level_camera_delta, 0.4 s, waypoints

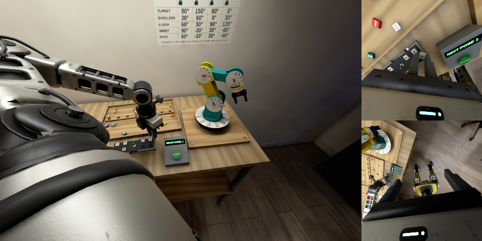R 284 -55 144, 0 100 0, 71 0 -71, 110. L -123 408 345, 0 100 1, 77 1 -63, 15. Base. Head 45 43. Camera 482, 0 68 73, 100 0 0

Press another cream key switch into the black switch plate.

R499500501 L485510477499489500498 B500500500
